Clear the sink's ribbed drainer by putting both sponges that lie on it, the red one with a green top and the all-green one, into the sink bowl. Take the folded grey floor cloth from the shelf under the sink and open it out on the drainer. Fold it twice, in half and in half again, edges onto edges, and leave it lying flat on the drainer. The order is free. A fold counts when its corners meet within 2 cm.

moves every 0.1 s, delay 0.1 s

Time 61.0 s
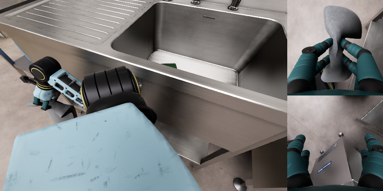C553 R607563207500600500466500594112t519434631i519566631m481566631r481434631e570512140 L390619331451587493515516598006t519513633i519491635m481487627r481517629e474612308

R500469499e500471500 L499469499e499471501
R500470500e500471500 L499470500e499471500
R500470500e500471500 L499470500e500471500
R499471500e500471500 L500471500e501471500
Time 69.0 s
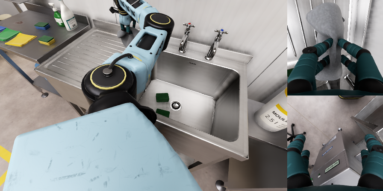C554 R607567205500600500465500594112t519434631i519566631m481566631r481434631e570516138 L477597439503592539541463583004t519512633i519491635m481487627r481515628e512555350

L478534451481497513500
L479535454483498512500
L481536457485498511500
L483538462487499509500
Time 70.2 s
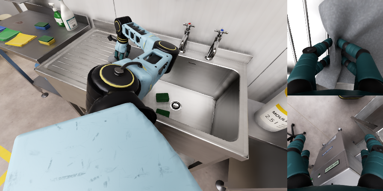C554 R607567205500600500465500594112t519434631i519566631m481566631r481434631e570516138 L465627414481598509542500591004t519510632i519489635m481487628r481515628e516571344

L500501499i500520491
hold
hold
L501499497500495500500
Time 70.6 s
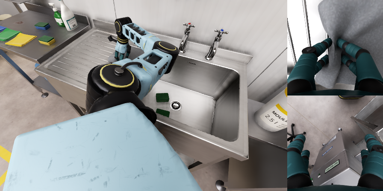C553 R607566206500600500466500594112t519434631i519566631m481566631r481434631e570516139 L466626415481598509542500591004t519509632i519489635m481483629r481519629e517571345

L502498495500490500500t500489496i500523490m500502500r500498500
L503497493500486500500t500487495i500525488m500505499r500496499
L502497493500485500500t500489496i500523490m500502500r500498500
L502497494500489500500t500490496i500521490m500499500r500501500
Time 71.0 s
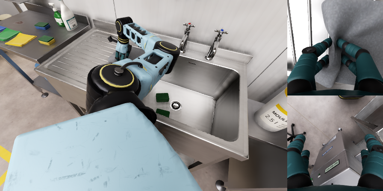C553 R607566206500600500466500594112t519434631i519566631m481566631r481434631e570516139 L467626414480598507531499595004t518509632i519489635m481485629r481518629e518570345

hold
hold
hold
hold
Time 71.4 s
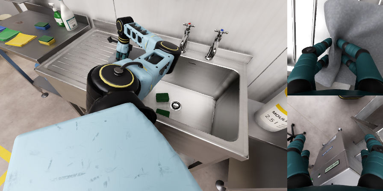C554 R607567205500600500465500594112t519434631i519566631m481566631r481434631e570516138 L466626412480598506526500597004t518509632i519489635m481483629r481519629e518570344

hold
hold
L499499498
L498498497
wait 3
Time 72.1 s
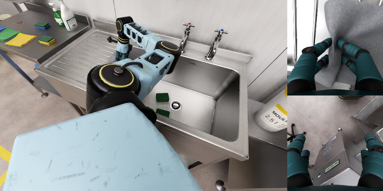C554 R607567205500600500465500594112t519434631i519566631m481566631r481434631e570516138 L466626411480598506526500597004t518509632i519489635m481483629r481519629e518570343

hold
Lt500494497i500517492m500498500r500502500
Lt500509500i500498497m500490502r500510502
Lt500526500i500478497m500480502r500518502
Lt500529500i500470497m500479502r500519502
Lt500524498i500473497
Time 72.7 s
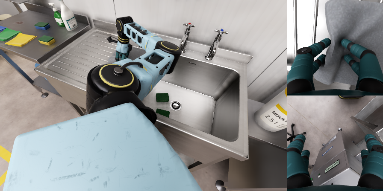C554 R607567205500600500465500594112t519434631i519566631m481566631r481434631e570516138 L466626411480598506526500597042t518531632i519473633m481467631r481534631e518570343

Lt500511499i500486498r500507500
Lt500503499
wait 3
L500497499
L500493499
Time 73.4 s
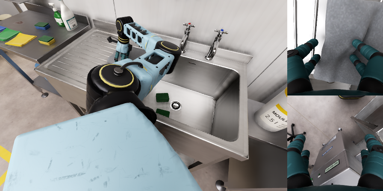C554 R607567205500600500465500594112t519434631i519566631m481566631r481434631e570516138 L466626411480598506526500597065t518541631i519459631m481460631r481541631e518570343

L500484500
L500473500
L504466504501502501500t500497500i500504500m500504500r500496500
L511465510502505504500t500491500i500512499m500513499r500487499
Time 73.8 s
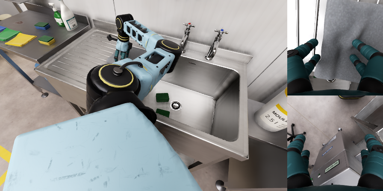C554 R607567205500600500465500594112t519434631i519566631m481566631r481434631e570516138 L466621411480598506526499597065t518541631i519459631m481460631r481541631e519568344

L520472519504510508500t500495500i500504500m500504500r500496500
L529483528506514512500t500499500
L536493535507517515500t500495499i500506499m500506499r500494499
L539499539508519516500t500495500i500505500m500505500r500495500
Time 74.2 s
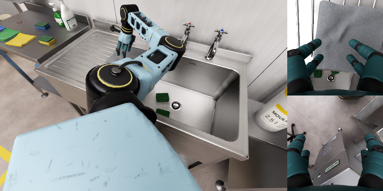C553 R607566206500600500466500594112t519434631i519566631m481566631r481434631e570516139 L473612419472595512536498593054t518535631i519465631m481465631r481535631e522567344

L540501540509520516500t500488500i500512500m500511500r500489500
L538502539509520515500t500497500i500505499m500505499r500495499
L533502533508517513500t500497500i500504500m500504500r500497500
L525502524506513510500t500498500i500503500m500503500r500497500
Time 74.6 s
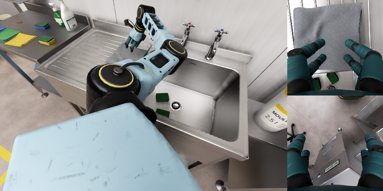C554 R607567205500600500465500594112t519434631i519566631m481566631r481434631e570516138 L484613431460588527554499584036t518527631i519474631m481474631r481526630e521570341

L516501515504509507500t500492499i500511498m500510498r500490498
Lt500499500i500502500m500501500r500499500
Lt500495499i500509498m500509498r500492498
Lt500501501i500497501m500497501r500502501
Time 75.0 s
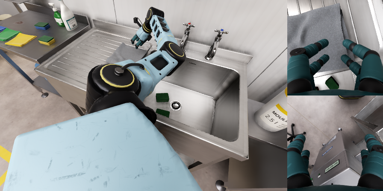C554 R607567205500600500465500594112t519434631i519566631m481566631r481434631e570516138 L490613436456583534562501578026t518522630i519480630m481480630r481521630e521571341

hold
hold
L500500499m500498501
L500501500501499500500
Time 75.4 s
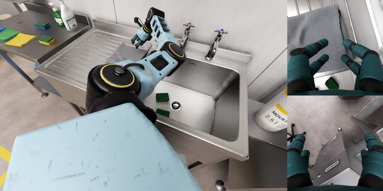C554 R607567205500600500465500594112t519434631i519566631m481566631r481434631e570516138 L490613437456583534563501578028t518523631i519478631m481478631r481522631e521571341

L501503500
L501505500501498500500
L502506500500498499500
L502506500500497499500
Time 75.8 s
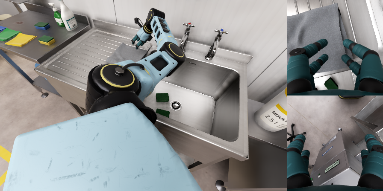C554 R607567205500600500465500594112t519434631i519566631m481566631r481434631e570516138 L490614437456583535562500579029t518523631i519478631m481477631r481522631e520571342

L502506501
L502506501500498500500
L502506501500498500500
L502506500500498500500
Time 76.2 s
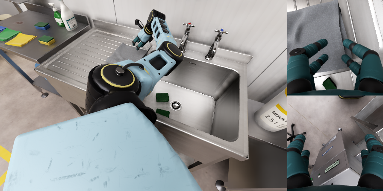C554 R607567205500600500465500594112t519434631i519566631m481566631r481434631e570516138 L491617437455583533559500580029t518523631i519478631m481477631r481522631e519571343

L502506500500498500500
L502506500501498500500
L503507500501498500500
L502506500501498499500
